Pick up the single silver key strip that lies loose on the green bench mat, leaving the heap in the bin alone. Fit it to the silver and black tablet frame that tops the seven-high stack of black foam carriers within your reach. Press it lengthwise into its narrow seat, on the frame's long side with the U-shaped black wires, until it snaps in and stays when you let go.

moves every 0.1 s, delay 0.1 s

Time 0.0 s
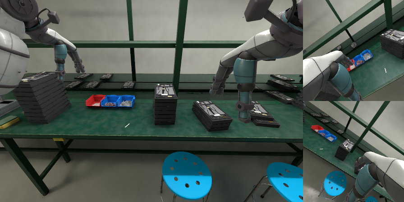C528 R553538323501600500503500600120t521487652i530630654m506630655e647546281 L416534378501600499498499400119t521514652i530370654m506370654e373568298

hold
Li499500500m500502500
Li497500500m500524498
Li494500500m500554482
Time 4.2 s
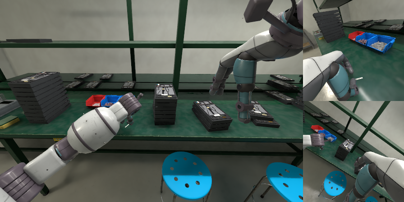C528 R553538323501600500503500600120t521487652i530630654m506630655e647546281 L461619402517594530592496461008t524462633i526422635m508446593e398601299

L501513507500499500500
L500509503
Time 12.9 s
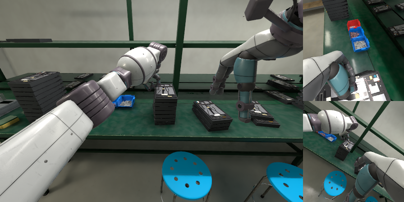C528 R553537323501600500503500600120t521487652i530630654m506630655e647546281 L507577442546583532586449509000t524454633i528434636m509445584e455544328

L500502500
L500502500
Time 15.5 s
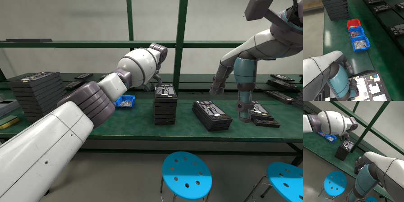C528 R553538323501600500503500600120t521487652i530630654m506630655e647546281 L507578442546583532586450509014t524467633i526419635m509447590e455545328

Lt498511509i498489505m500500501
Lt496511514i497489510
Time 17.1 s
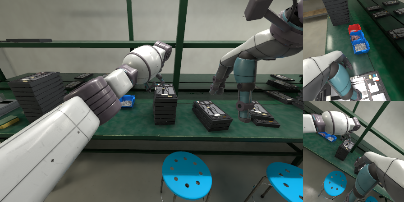C528 R553538323501600500503500600120t521487652i530630654m506630655e647546281 L508576442538586532590457509053t521492653i521392655m509446593e463540327

L510494502500499510500e543479489
L511495502501499509500e548482487
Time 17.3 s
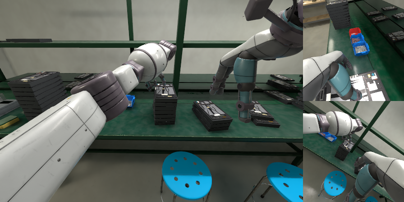C528 R553537323501600500503500600120t521487652i530630654m506630655e647546281 L510574442531589533593465510053t521492653i521392655m509446593e470535325

L508497501501499506500
L505498501501499504500e542490486
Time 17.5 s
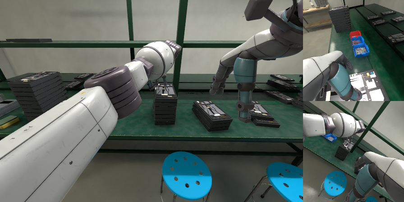C528 R553538323501600500503500600120t521487652i530630654m506630655e647546281 L512573443525591533595471510053t521492653i521392655m509446593e480531323

L501500500e532494488
R500500500 Le515497494
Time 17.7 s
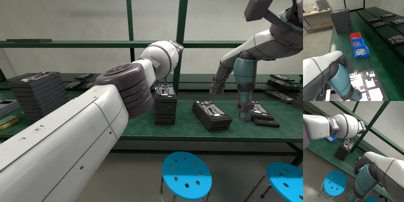C528 R553538323501600500503500600120t521487652i530630654m506630655e647546281 L513573443522592534596473510053t521492653i521392655m509446593e489529320

L500501500
R499500500
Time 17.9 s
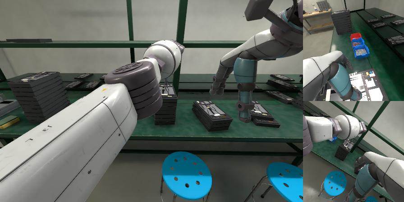C528 R553538323501600500503500600120t521487652i530630654m506630655e646546281 L513573443521592534596474511053t521492653i521392655m509446593e492528319

Le498501501
L500500500
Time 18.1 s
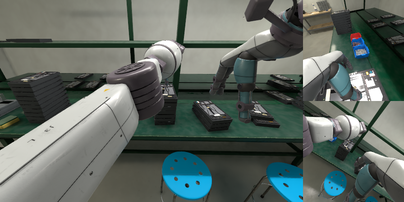C528 R553538323501600500503500600120t521487652i530630654m506630655e647546281 L513573443521592534596474511053t521492653i521392655m509446593e493528318

hold
L501500500
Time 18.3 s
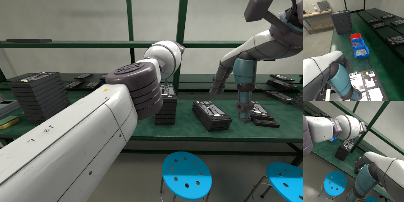C528 R553538323501600500503500600120t521487652i530630654m506630655e647546281 L513573443521592534596474511053t521492653i521392655m509446593e492528318

L503500501501500500500e480505508
L504500500504500500500e454514518
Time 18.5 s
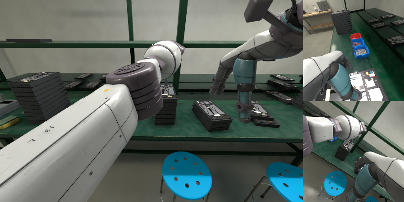C528 R553538323501600500503500600120t521487652i530630654m506630655e647546281 L513573443521592534596474511053t521492653i521392655m509446593e493528318

L501503498505499500500e452514517
L501498499506499499500
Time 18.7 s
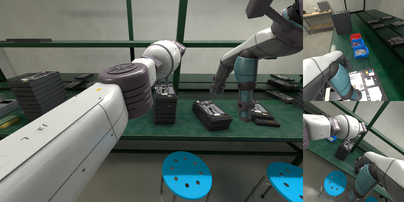C528 R553537322501600500503500600120t521487652i530630654m506630655e646546281 L514573443520591536596475510053t521492653i521392655m509446593e483531322

L504502496505499500500
L506500498505499500500e485502504
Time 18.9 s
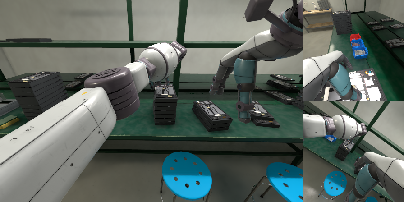C528 R553538323501600500503500600120t521487652i530630654m506630655e647546281 L514573443520589541596474510053t521492653i521392655m509446593e476533324

L503501499503499500500
hold
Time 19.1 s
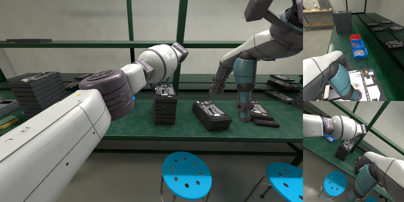C528 R553538323501600500503500600120t521487652i530630654m506630655e647546281 L515573442519588543596474510053t521492653i521392655m509446593e472534325

hold
hold
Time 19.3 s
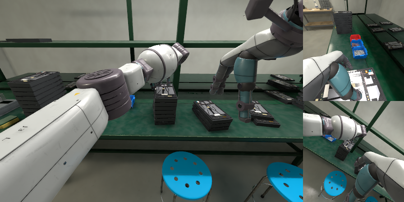C528 R553537323501600500503500600120t521487652i530630654m506630655e647546281 L515573442519587545596474510053t521492653i521392655m509446593e471533325

L501500500
hold
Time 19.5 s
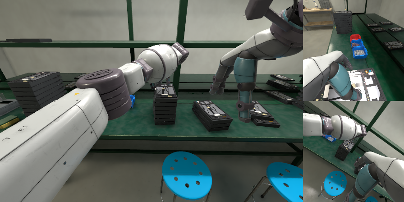C528 R553537323501600500503500600120t521487652i530630654m506630655e647546281 L515573442519587545596474510053t521492653i521392655m509446593e471533325

L501500501
L502498501
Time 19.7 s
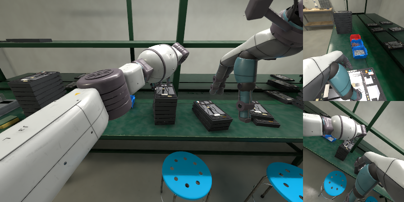C528 R553537323501600500503500600120t521487652i530630654m506630655e647546281 L516573442519587545596474510053t521492653i521392655m509446593e472533325

L503497500
L503498500
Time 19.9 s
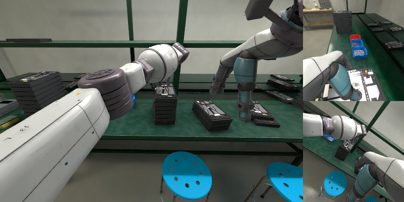C528 R553537323501600500503500600120t521487652i530630654m506630655e647546281 L516573442519587545596474510053t521492653i521391655m509446593e473533325

L502499500
L502498500i500501500
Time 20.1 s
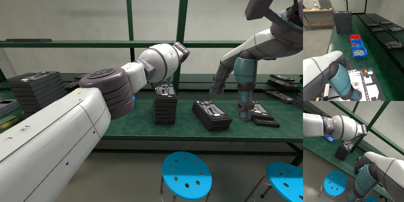C528 R553537323501600500503500600120t521487652i530630654m506630655e647546281 L516572442519587545596474510054t521492653i521391655m509446593e474533325

L503498500i500502500
hold
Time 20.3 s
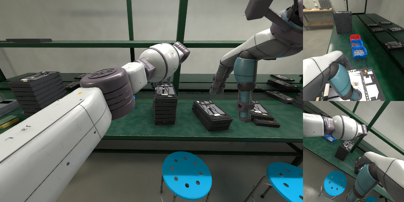C528 R553537323501600500503500600120t521487652i530630654m506630655e647546281 L517572442519587545596474510054t521492653i521391655m509446593e474532324

L502499500
L501499500i500502500
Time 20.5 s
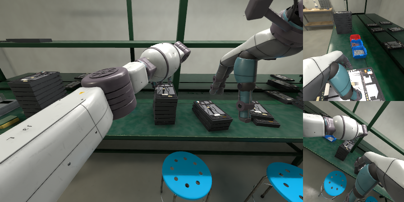C528 R553537323501600500503500600120t521487652i530630654m506630655e647546281 L517572442519587545596474510054t521493653i521391655m509446593e475532324

hold
L501500500
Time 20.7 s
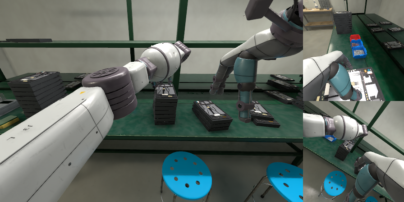C528 R553537323501600500503500600120t521487652i530630654m506630655e647546281 L518571442519587545596474510054t521493653i521391655m509446593e476532324

hold
hold
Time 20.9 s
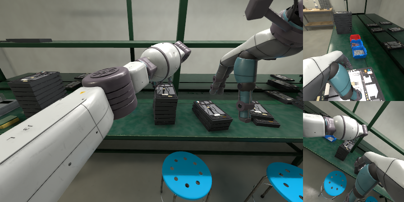C528 R553537323501600500503500600120t521487652i530630654m506630655e647546281 L518571442519587545596474510053t521493653i521391655m509446593e476532324

Li500502500
hold
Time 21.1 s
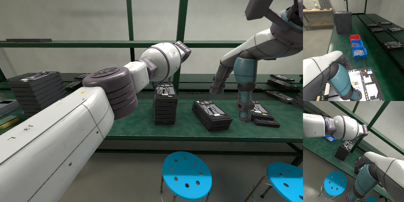C528 R553537323501600500503500600120t521487652i530630654m506630655e647546281 L518571442519587545596474510053t521493653i521391655m509446593e476532324

hold
hold
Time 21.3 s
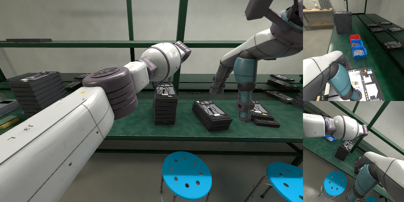C528 R553537323501600500503500600120t521487652i530630654m506630655e647546281 L518571442519587545596474510053t521493653i521392654m509446593e476532324

hold
L501500500
L501499500500501500500
L502499500i499500500
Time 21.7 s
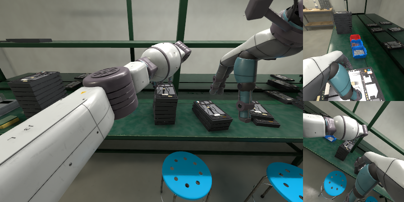C528 R553537323501600500503500600120t521487652i530630654m506630655e647546281 L518571442519587545596474510053t521493653i521392654m509446593e476532324

hold
L502500500
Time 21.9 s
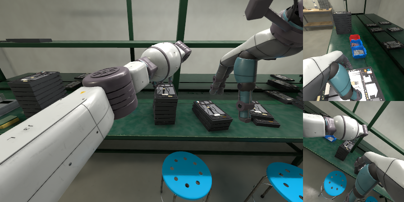C528 R553537323501600500503500600120t521487652i530630654m506630655e647546281 L518571442519587545596474509053t521493653i521392654m509446593e476532324

hold
Li500500501
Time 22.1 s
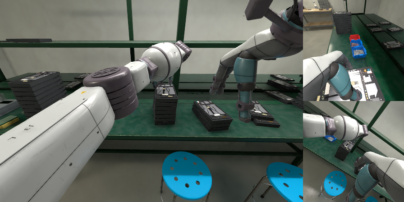C528 R553537323501600500503500600120t521487652i530630654m506630655e647546281 L519571442519587545596474509053t521493653i521392654m509446593e476532324

hold
Li501501500
hold
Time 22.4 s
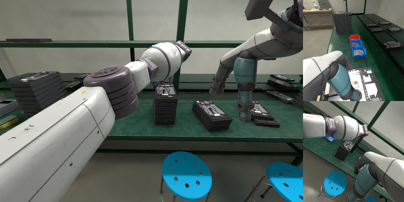C528 R553537323501600500503500600120t521487652i530630654m506630655e647546281 L519571442519587545596474509054t521493653i521391655m509446593e477532324

L499500499
L498498499
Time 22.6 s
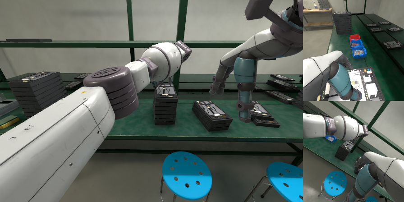C528 R553537323501600500503500600120t521487652i530630654m506630655e647546281 L519571442519587545596474509053t521493653i522392655m509446593e477532324

L496496500
L496495500e496493501
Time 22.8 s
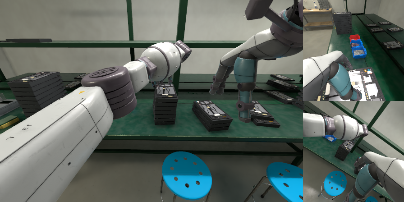C528 R553537323501600500503500600120t521487652i530630654m506630655e647546281 L518570442519587545596474509053t521493653i522392655m509446593e475532324

L497496500
hold
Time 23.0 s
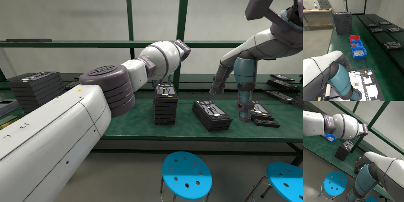C528 R553537323501600500503500600120t521487652i530630654m506630655e647546281 L517569442519587545596474509053t521493653i522392655m509446593e474531324

hold
hold
L498499501499500500500t500497500i500504500
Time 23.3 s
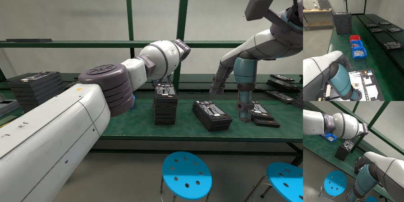C528 R553537323501600500503500600120t521487652i530630654m506630655e647546281 L517569442519587545596474509053t521493653i522392655m509446593e474530324

L496497501t500495499i500507495
L495497501498500500500t501492494i501510489
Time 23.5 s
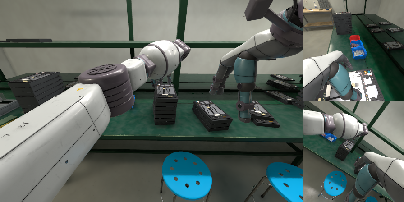C528 R553538323501600500503500600120t521487652i530630654m506630655e647546281 L517569442519587545596474509053t521493653i522392655m509446593e474530324

L493499501498500500500t502489486i502510484
L494502500498501500500t503489481i503509485
